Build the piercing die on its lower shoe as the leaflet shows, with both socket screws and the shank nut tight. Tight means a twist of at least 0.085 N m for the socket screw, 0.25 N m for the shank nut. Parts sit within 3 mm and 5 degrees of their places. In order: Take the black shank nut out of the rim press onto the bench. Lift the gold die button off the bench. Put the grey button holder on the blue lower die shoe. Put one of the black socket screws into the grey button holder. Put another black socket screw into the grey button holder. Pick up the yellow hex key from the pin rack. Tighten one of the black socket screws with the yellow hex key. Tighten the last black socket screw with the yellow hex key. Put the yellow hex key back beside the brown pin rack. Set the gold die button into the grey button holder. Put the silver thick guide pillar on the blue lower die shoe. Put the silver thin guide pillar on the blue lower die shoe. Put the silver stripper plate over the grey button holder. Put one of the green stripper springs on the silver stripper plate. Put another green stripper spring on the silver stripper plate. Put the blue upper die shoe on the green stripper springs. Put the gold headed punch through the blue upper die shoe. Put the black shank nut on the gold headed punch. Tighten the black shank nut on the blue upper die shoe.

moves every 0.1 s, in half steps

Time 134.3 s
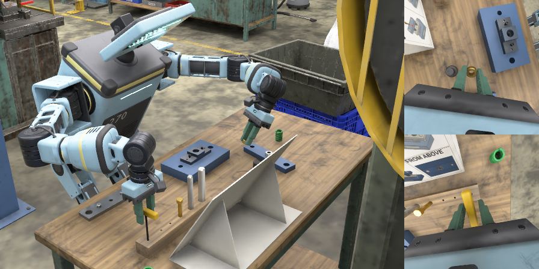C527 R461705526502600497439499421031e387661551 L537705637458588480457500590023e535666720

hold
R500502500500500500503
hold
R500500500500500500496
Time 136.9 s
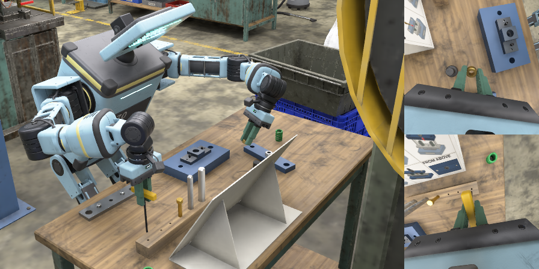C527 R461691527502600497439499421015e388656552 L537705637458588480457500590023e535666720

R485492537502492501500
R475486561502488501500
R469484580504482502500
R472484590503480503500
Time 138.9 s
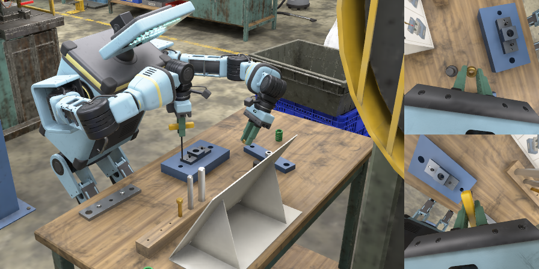C527 R483686619500600500527500404015e426647566 L537705637458588480457500590023e535665720

R540498583500474500500
R539500585500474500500
R541500586501474498500e559490561
R541498586501472498500
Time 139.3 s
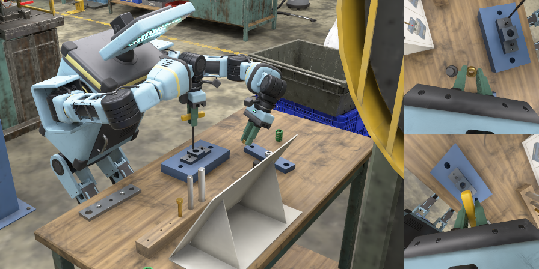C527 R491686636500600500544500410015e441645579 L537705636458588480457500590023e535665720

R540498583500474500500
R534508570500478500500
R524520553501484498500
R513524527501492498500
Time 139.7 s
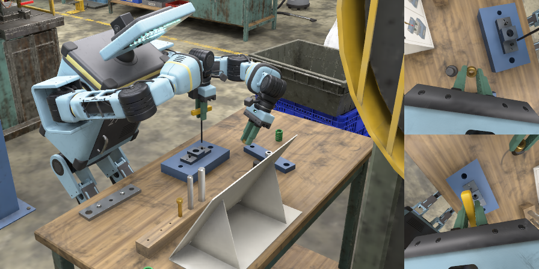C527 R499689652500600500559500419015e451646591 L537705637458588480457500590023e535666720

R503524508
R498516499
hold
hold
hold
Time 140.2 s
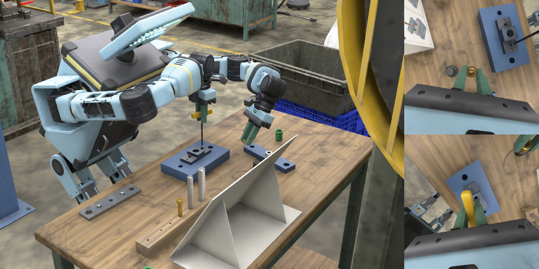C527 R498691652500600500559500419015e452648592 L537705637458588480457500590023e535666720

R501504498
R501510498
R501512498
R500510500
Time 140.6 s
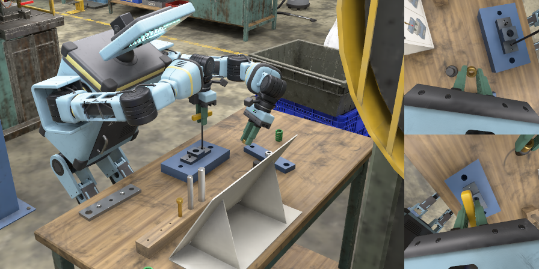C527 R499693652500600500559500419015e452649591 L537705637458588480457500590023e535666720

hold
hold
hold
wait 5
R500506500500506500500
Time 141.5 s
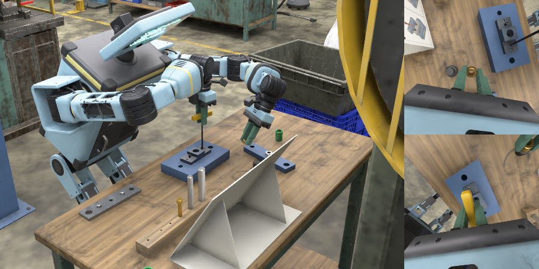C527 R499693652500600500559500419015e452649591 L537705637458588480457500590023e535666720

R500506500500512500500
R500506500502516501500
R500506500502520501500
R500508500500524500500
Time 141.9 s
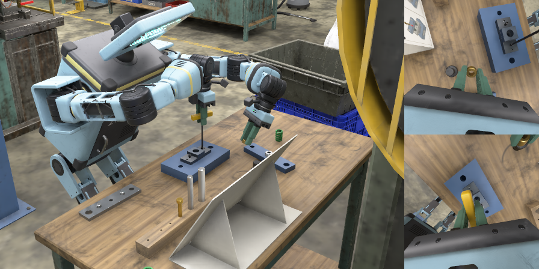C527 R499693652500600500549500413015e452649591 L537705637458588480457500590023e535666720

R500508500500528500500
R500508500500528500500e498494499
R500510500500528500500
R500510500500528500500
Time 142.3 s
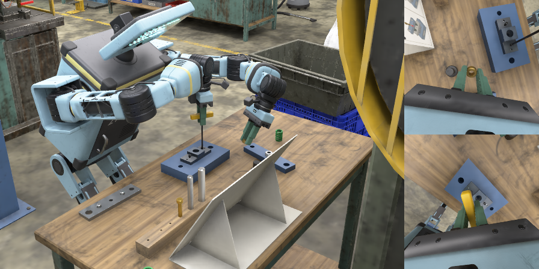C527 R499693652500600500533500406015e451647591 L537705637458588479457500590023e535665721

R500510500502526501500
R500510500501516503500
hold
hold
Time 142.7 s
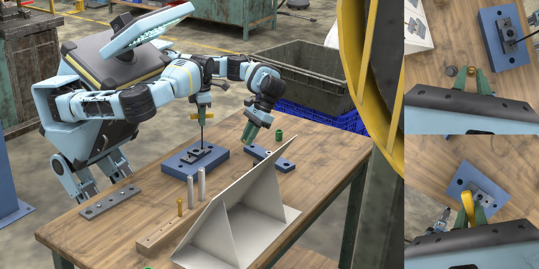C527 R499694652499600500518500402015e451647591 L537705637458588480457500590023e535665720

hold
hold
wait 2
R501502498498526499500
R501502498498556499500
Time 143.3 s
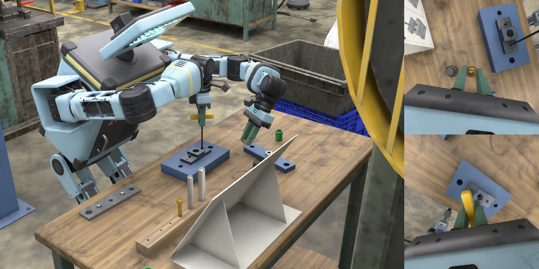C527 R499694652499600500516501401015e451647591 L537705637458588480457500590023e535665720

R501502498500580500500e496484500
R500502500500596500500
R500502500498604499500
R500502500498606499500
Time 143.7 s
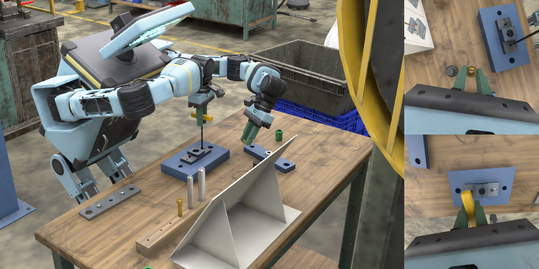C527 R499694652500600501444501417015e450644591 L537705637458588480457500590023e535665720

R500502500498604499500e494476504
R501502498500604500500
R501502498500604500500
R500502500500604500500e493474508
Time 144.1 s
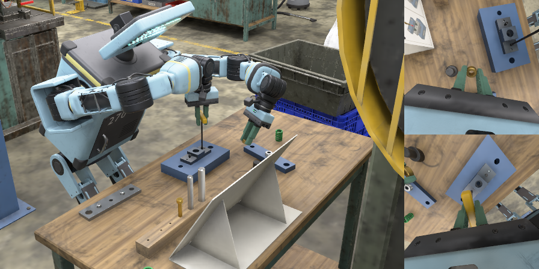C527 R499694652500600501404500472015e449639592 L537705637458588480457500590023e535665720

R500502500497606501500
R500502500497600501500
R498502499498582499500
R499502497500560500500
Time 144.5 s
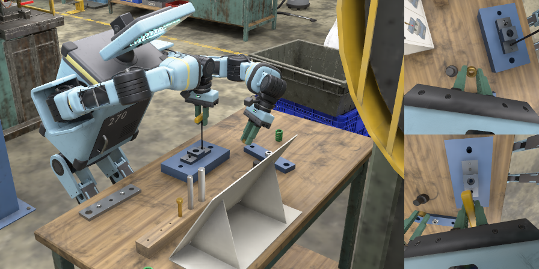C527 R499694652501600500415500552015e448634594 L537705637458588479457500590023e535666720

R499502497500532500500
hold
R500502500
hold
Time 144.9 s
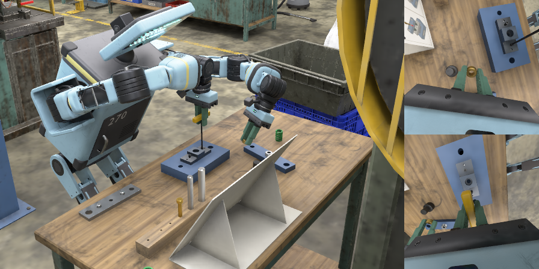C527 R498694651501600501423500564015e447633594 L537705637458588480457500590023e535666720

hold
hold
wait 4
R501502498499524502500
R501502498499554502500e496482509
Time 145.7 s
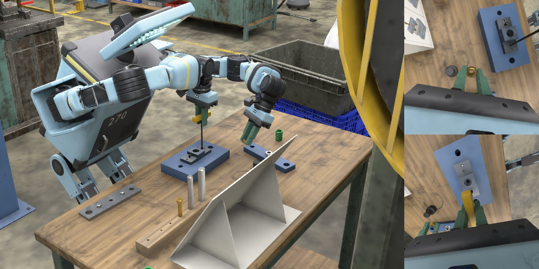C527 R499694651500600501433500574015e447633594 L537705637458588480457500590023e535666720

R498502499498576499500
R498502499498590499500
R500502500499598502500
R500502500499600502500
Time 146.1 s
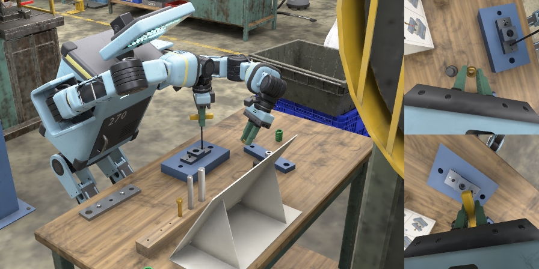C527 R498694651501600500486500599015e446628596 L537705637458588480457500590023e535666720

R500502500499600502500e492468520
R498502499499600502500
R498502499498600499500
R500502500497600501500
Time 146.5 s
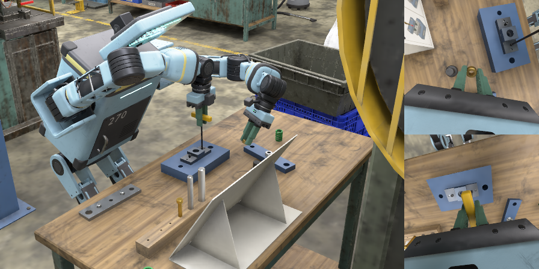C527 R498694652501600500566500575015e443621600 L537705637458588480457500590023e535665720

R500502500499600502500
R500502500500596500500e495486513
R499502502500578500500e502506496
R500500500500556500500e508520486
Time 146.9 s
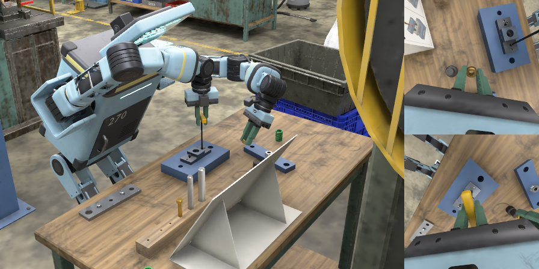C527 R498694652500600500597500524015e443618603 L537705637458588480457500590023e535666720

R500496500500530500500e509520484
R500494500
R500490500
R500488500500496500500
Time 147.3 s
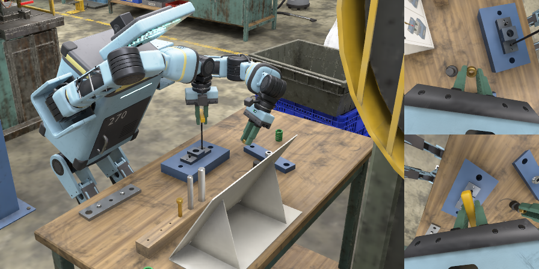C527 R498693652500600500599500511015e443621600 L537705637458588480457500590023e535665721

R500492500500474500500
R500498500500446500500
R500500500500420500500
R500502500500402500500
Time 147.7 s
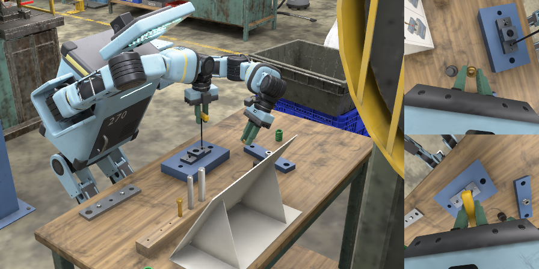C527 R498692652500600500583500555015e444624598 L537705637458588480457500590023e535665720

R500500500500396500500
R500500500500396500500
R502500501500396500500
R500500500500394500500
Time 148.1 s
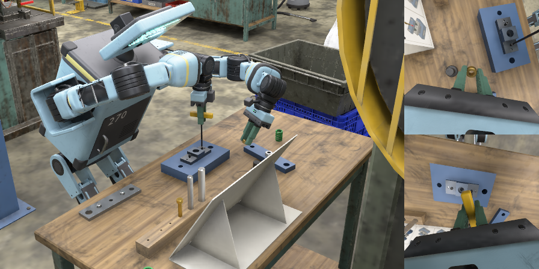C527 R498692652500600500518500598015e447631595 L537705637458588480457500590023e535665720

R500500500500394500500
R500500500500396500500
R500500500500396500500e507520494
R500500500500396500500
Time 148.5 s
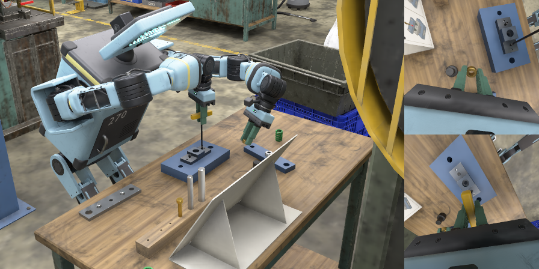C527 R498692651500600500441500581015e449637593 L537705637458588480457500590023e535665721

R500500500500394500500e503516497
R500502500500394500500e503510499
R500498500500394500500
R500498500500394500500
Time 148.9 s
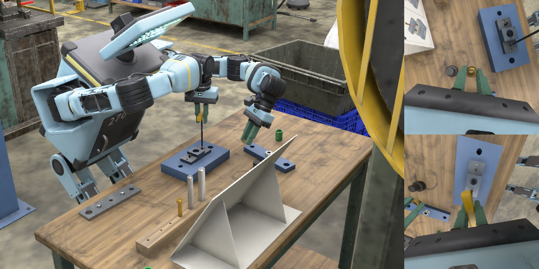C527 R499692651500600500401500514015e449640592 L537705637458588479457500590023e535665720

R500502500500394500500
R500500500500394500500e505518498
R500500500500394500500
R500500500499394502500
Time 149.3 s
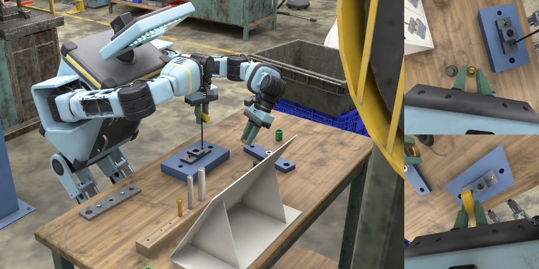C527 R499692651500600501416500446015e451645591 L537705637458588480457500590023e535665720

R500500500500394500500
R500500500500396500500e503512499
R500500500500396500500
R500500500500396500500
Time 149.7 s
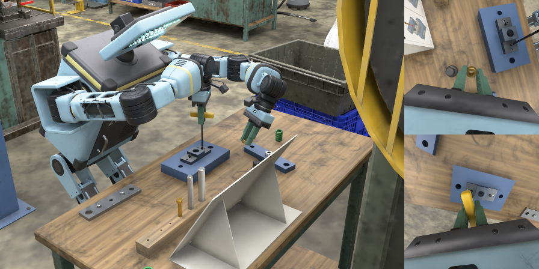C527 R499692652500600500491500400015e452648591 L537705637458588480457500590023e535666720

R500500500500394500500
R500500500500398500500
R500500500498416499500
R500500500500440500500
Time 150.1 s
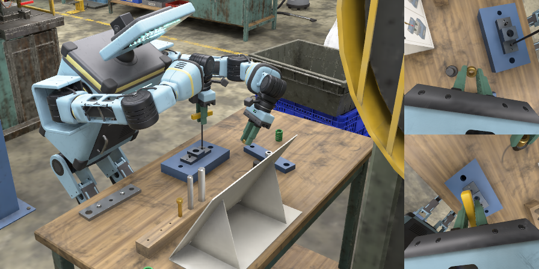C527 R499692652500600500556500417015e453652591 L537705637458588480457500590023e535666720

R499504502500468500500
R500506500e499498497
R500508500
R500508500
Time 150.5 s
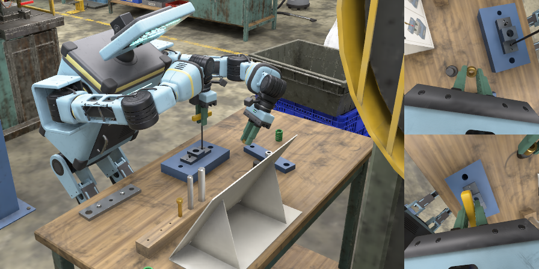C527 R498694652500600500563500423015e453652591 L537705637458588480457500590023e535666720

R500508500
hold
R500504500
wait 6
R500504500500526500500
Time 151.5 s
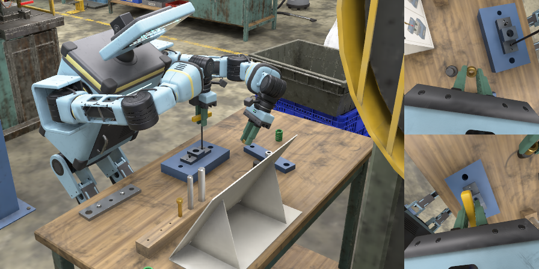C527 R498694652500600500563500423015e453653591 L537705637458588480457500590023e535666720

R500504500500556500500
R500504500500582500500
R500504500500598500500
R501504498500606500500e494484498
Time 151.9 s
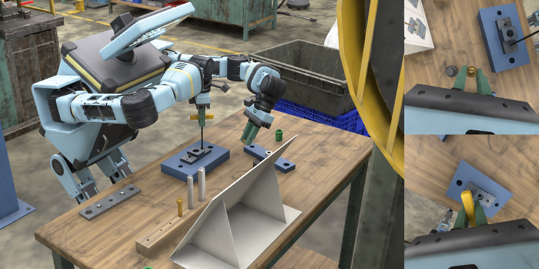C527 R499694652500600500511500401015e452651591 L537705637458588480457500590023e535666720

R501504498500606500500
R501504498500606500500
R500504500500606500500
R500504500498608499500
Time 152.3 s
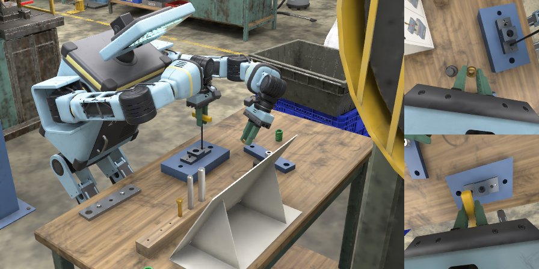C527 R499694652500600501429500429015e451648591 L537705637458588480457500590023e535666720

R500504500498608499500e495478502
R501504498500608500500
R501504498500606500500
R500504500500606500500
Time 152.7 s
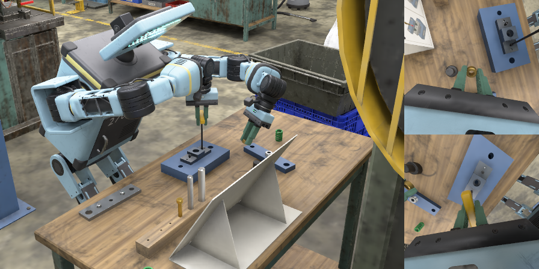C527 R499694652500600501400500503015e450644591 L537705637458588480457500590023e535666720

R500502500498608499500e494476504
R500502500498606499500
R500504500500606500500
R501502498500606500500e493476506
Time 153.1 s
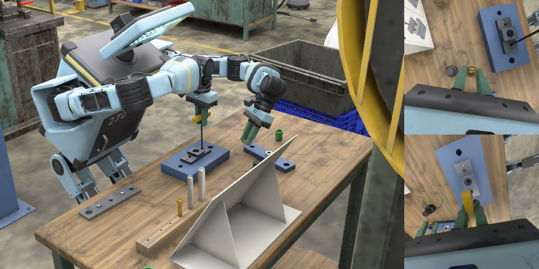C527 R498694651501600500433500575015e449639592 L537705637458588480457500590023e535665720

R501502498500604500500
R500502500499606502500
R500502500499606502500
R498502499498604499500e491470511
